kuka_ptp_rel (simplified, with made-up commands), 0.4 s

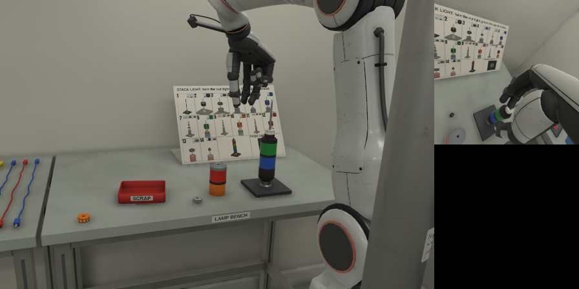R joints 10 7 86 -57 82 42, 613 -207 284, 0 0 -100, 35 -94 0, 40, tips 22 36 176, 34 98 178, 9 97 177, -14 57 94, -30 55 84. Torso joints 389. Camera -215 487 461, 77 -57 -28, -58 -81 4

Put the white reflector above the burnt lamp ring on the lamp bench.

PTP_REL {A1 8.14, A2 -0.12, A3 -5.65, A4 3.39, A5 0.81, A6 -10.89}
GRIP(33.8)
SET_thumb({thumb_x 0.1, thumb_y -2.2, thumb_z 1.8})
SET_index({index_x 0.0, index_y -2.0, index_z 0.3})
SET_middle({middle_x 0.0, middle_y 0.2, middle_z 1.0})
SET_ring({ring_x 0.1, ring_y 0.4, ring_z 1.6})
SET_little({little_x 0.3, little_y -0.1, little_z 1.6})
